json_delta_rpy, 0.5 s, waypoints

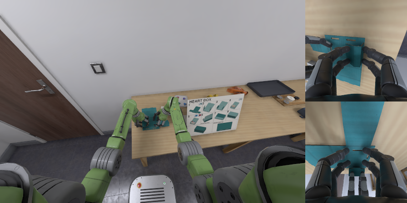R 523 -61 26, -5 41 -91, -99 -11 0, 31, tips 18 -23 147, 18 23 147, -18 23 147, -18 -23 147. L 511 43 39, 1 -29 -96, -5 96 -29, 29, tips 18 22 147, 18 -22 146, -18 -23 147, -18 23 147. Base. Head -3 49. Camera 109 -5 773, 65 -4 -76, -6 -100 0

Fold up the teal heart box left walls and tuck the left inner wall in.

{"right": {"position": {"x": -1.7, "y": 0.1, "z": -6.5}, "rotation": {"roll": 0.3, "pitch": 0.2, "yaw": 0.0}, "grip": 0.26, "thumb": {"thumb_x": 0.3, "thumb_y": 0.0, "thumb_z": -0.1}, "index": {"index_x": 0.0, "index_y": 1.7, "index_z": 1.6}, "middle": {"middle_x": 0.0, "middle_y": 0.3, "middle_z": 0.1}, "ring": {"ring_x": 0.0, "ring_y": -0.3, "ring_z": 0.1}}, "left": {"position": {"x": 0.8, "y": -1.3, "z": -3.8}, "rotation": {"roll": 7.2, "pitch": 0.4, "yaw": 0.0}, "thumb": {"thumb_x": 0.0, "thumb_y": -0.1, "thumb_z": -0.4}, "index": {"index_x": 0.0, "index_y": 0.0, "index_z": 1.0}, "middle": {"middle_x": 0.0, "middle_y": 0.1, "middle_z": 0.0}, "ring": {"ring_x": 0.0, "ring_y": -0.3, "ring_z": -0.1}}}
